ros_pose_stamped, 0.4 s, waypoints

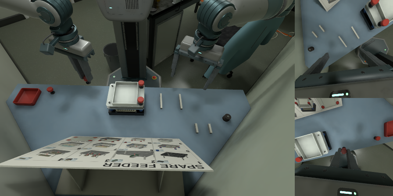R 521 -120 131, -1 0 -100, -38 -92 0, 23. L 521 295 128, 0 0 -100, -46 -89 0, 128. Base. Camera 921 121 578, -56 1 -83, -1 100 2
right_pose: {position: {x: 0.5213, y: -0.1200, z: 0.1305}, orientation: {x: 0.981, y: -0.195, z: -0.002, w: 0.002}}
right_gripper: {position: 0.0234}
left_pose: {position: {x: 0.5209, y: 0.2955, z: 0.1284}, orientation: {x: 0.972, y: -0.237, z: -0.001, w: 0.001}}
left_gripper: {position: 0.1280}
base: {forward: 0.0000, left: 0.0000, turn_left: 0.000}

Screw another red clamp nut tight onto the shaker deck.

right_pose: {position: {x: 0.5263, y: -0.0297, z: 0.1438}, orientation: {x: 0.984, y: 0.180, z: 0.000, w: 0.000}}
right_gripper: {position: 0.0005}
left_pose: {position: {x: 0.5208, y: 0.2957, z: 0.1280}, orientation: {x: 0.972, y: -0.237, z: -0.001, w: 0.002}}
